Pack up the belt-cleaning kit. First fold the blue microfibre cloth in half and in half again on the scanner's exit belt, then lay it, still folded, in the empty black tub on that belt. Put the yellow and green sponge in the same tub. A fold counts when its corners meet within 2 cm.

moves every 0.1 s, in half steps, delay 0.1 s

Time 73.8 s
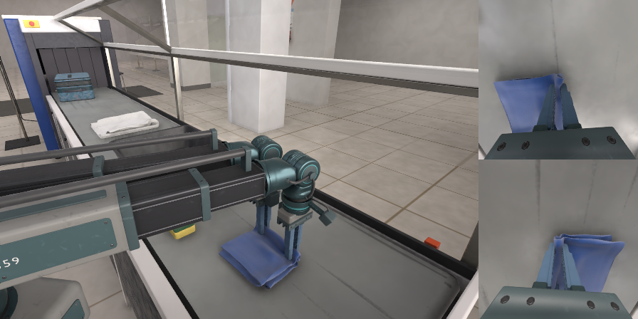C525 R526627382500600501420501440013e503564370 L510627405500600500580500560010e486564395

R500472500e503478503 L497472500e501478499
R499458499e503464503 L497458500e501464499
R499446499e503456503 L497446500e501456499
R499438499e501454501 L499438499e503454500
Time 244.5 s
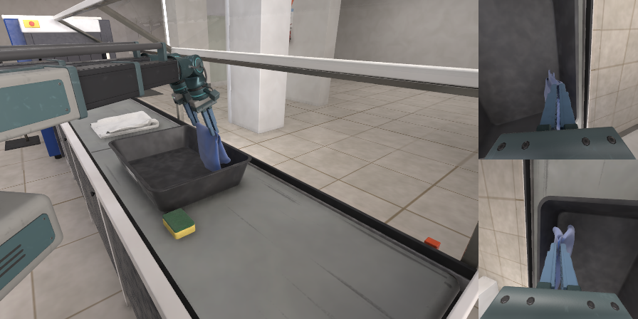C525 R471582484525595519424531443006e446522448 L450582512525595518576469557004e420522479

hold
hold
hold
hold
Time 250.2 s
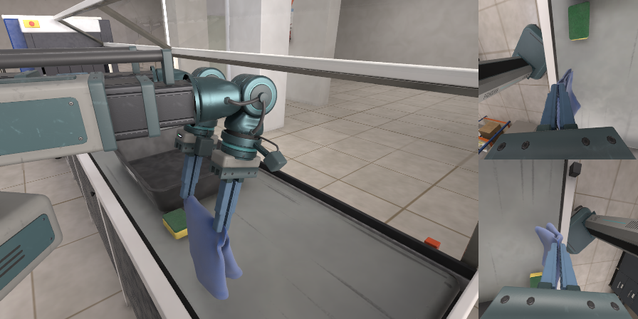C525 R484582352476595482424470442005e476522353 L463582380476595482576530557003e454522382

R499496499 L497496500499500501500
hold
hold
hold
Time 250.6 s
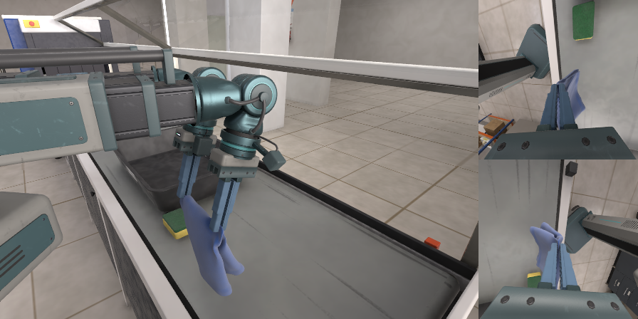C525 R483581352475595481424468443005e476522353 L462581380474595481576532557003e454522382

hold
hold
hold
hold
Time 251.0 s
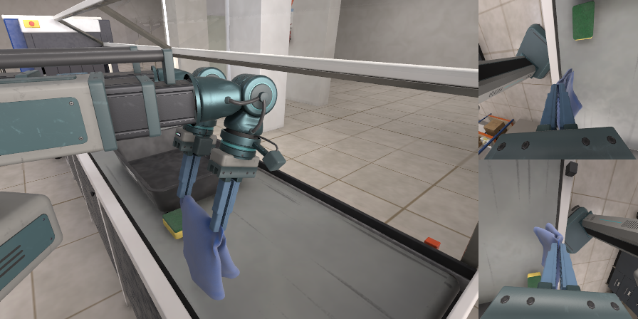C525 R483581352475595481424468443005e476522353 L462581380474595481576532557003e454522382

hold
R497504500e503508500 L497504500e500508500
R497518500e503522500 L497518500e500522500
R497532500e503536500 L497534500e500536500
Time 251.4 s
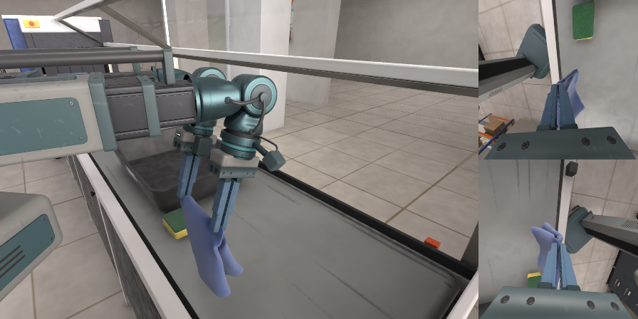C525 R483582352475595481424468443005e476522353 L462582380474595481576532557003e454522382

R499538499e503542500 L499538499e501542499
R499530499e504534499 L499532499e501534499
R499514499e504518499 L499516499e500518500
hold
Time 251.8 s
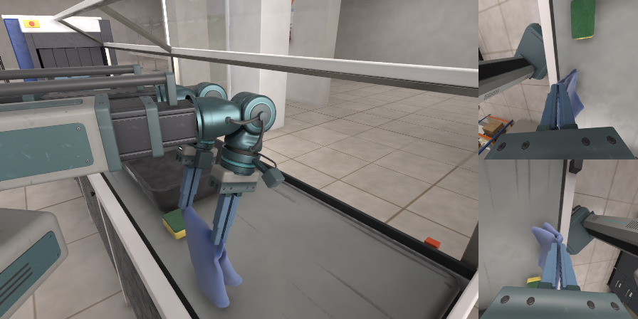C525 R483590352475595481424468443005e476530353 L462589380474595481576532557003e454530382

R497494500500500500500
hold
R499496499
hold
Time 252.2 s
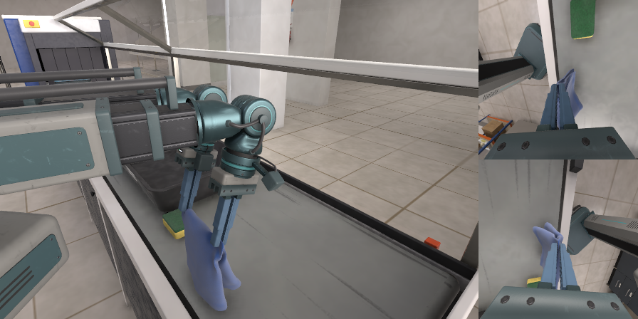C525 R483590352474595481424468443005e476530353 L462590380474595481576532557003e454530382

hold
R511504509506500492500 L511504509508500491500
R522510518514500482500 L523510520515500481500
R527510522517500477500 L528510523517500477500
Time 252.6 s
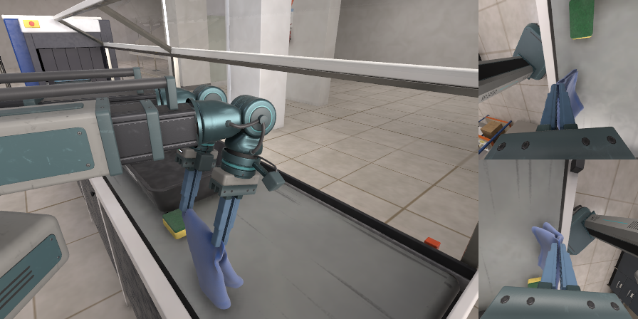C525 R484591353477596482424471442005e475530353 L463591380477596483577529557003e454530382

R527508522517500477500 L527508522517500477500
R523504517515500481500 L522504518514500482500
R515500511509500486500 L513500512509500486500
R507498505505500493500 L507498505
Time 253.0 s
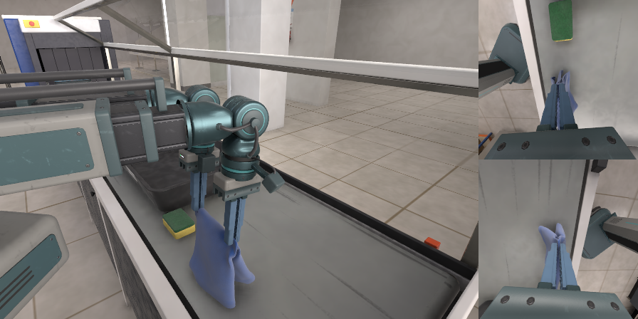C525 R490593357491599494421489440005e472530350 L469593385491599494580511559003e451530379

L500498500503500497500
hold
L497496500
hold
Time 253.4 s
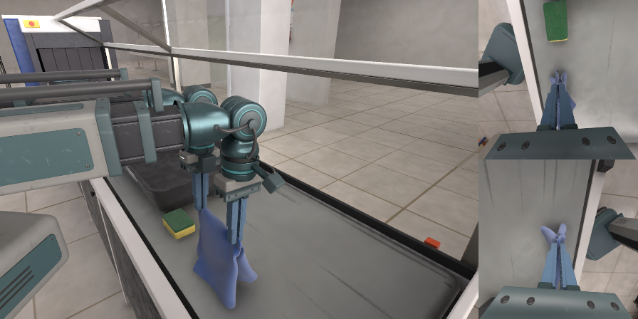C525 R491593358494600496421493440005e471530350 L470593386494600496580507560003e450530379

hold
hold
hold
hold
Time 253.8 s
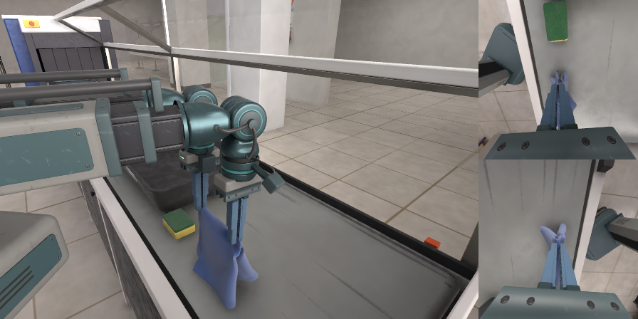C525 R491593358494600496421493440005e471530350 L470593386494600496580507560003e450530379

hold
hold
hold
R480494486494500508500 L480494486492500509500
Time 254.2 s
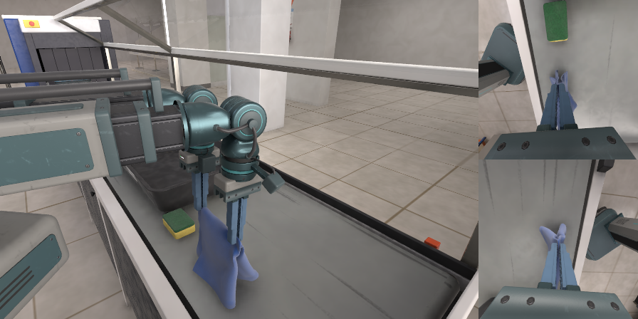C525 R491593358494600496421493440005e471530350 L470593386494600496580507560003e450530379

R459490472486500518500 L461490471486500518500
R451486466482500522500 L453486464483500523500
R454484466482500522500 L453484464483500523500
R465486472486500518500 L463486474486500518500
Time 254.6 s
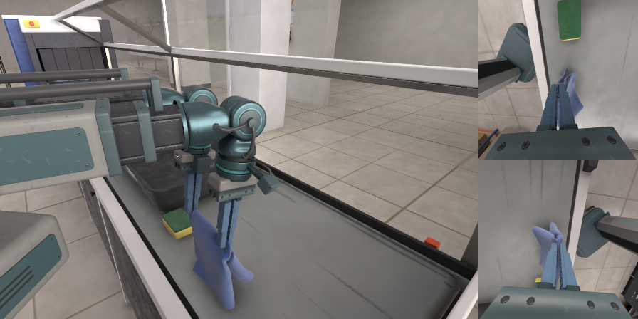C525 R484592353484598488422480441005e471530350 L463592381484598488579520559003e450530379

R474488480491500514500 L474488483489500512500
R485490489 L485492492
L495494497
hold
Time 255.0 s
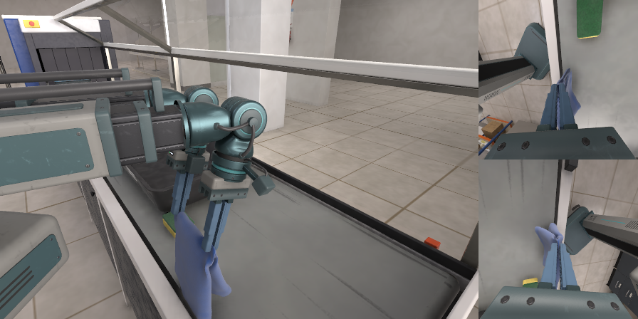C525 R479590349474595481424468443005e472530350 L458590377475595481576532557003e450530379

hold
hold
R497504500e501508501 L497504500e503508500
R497516500e501520501 L497516500e503520500
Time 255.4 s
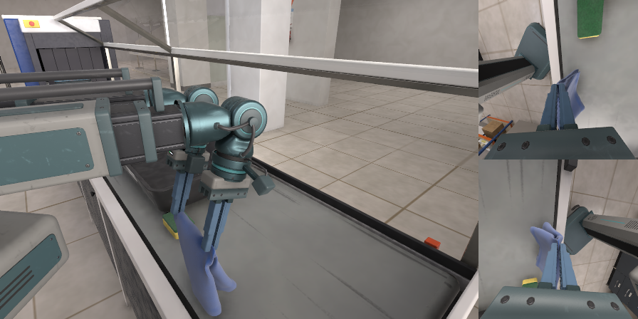C525 R479590349474595481424468443005e472530350 L458590377475595481576532557003e450530379

R499524499e504528502 L499524499e503528500
R499518499e504522502 L499518499e503522500
Re504510502 Le503510500
hold
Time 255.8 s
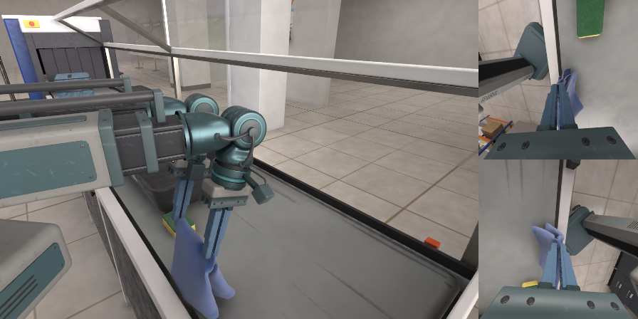C525 R479594349475595481424468443005e471535350 L458594377475595481576532557003e450535379

L497496500
hold
hold
hold
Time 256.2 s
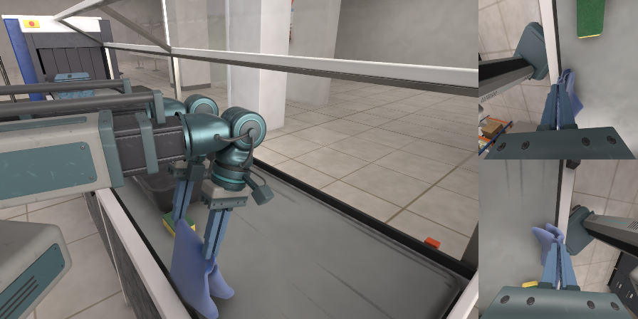C525 R479594349475595481424468443005e471535350 L458594377475595481576532557003e450535379

R511506509508500491500 L511506509506500492500
R524512519515500481500 L524512519515500481500
R532512525517500477500 L532512525519500476500
R539506529519500476500 L538506531519500476500
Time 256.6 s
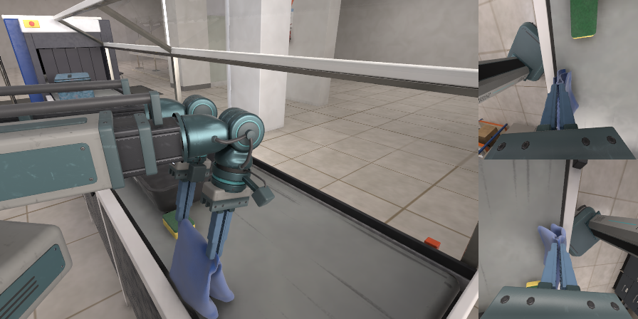C525 R482596351481597486423476441005e470535349 L460596379481597486578524558003e449535378

R546504537517500477500 L546504537517500477500
R547502538514500480500 L549500537515500481500
R539500529509500486500 L539500529509500486500
R526496520506500492500 L526496520506500492500
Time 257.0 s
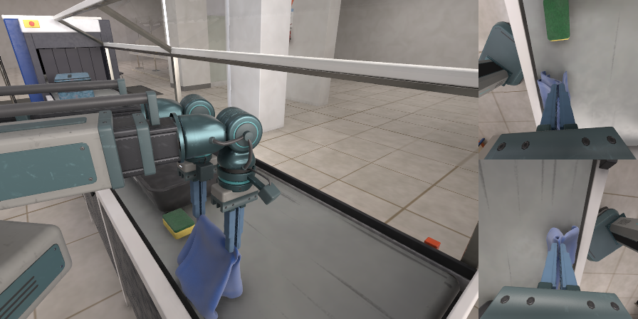C525 R492598359498600498420497440005e471535349 L471598387497600499580503560003e449535379

R512496511 L511496509
hold
hold
hold
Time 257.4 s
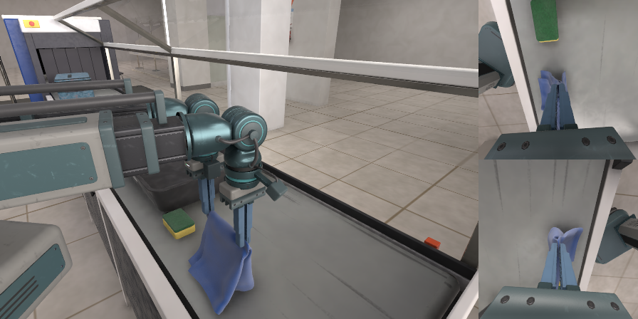C525 R495598361500600500420500440005e472535350 L474598389500600500580500560003e450535379

hold
hold
hold
hold
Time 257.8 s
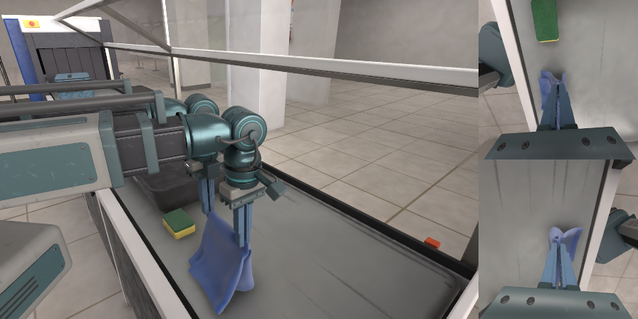C525 R495598361500600500420500440005e472535350 L474598389500600500580500560003e450535379

R499498499 L499498501
R499504499e499508499 L499506501e500508500
R499512499e499516499 L499512499e500516500
R497512500e499514499 L499512499e499514499
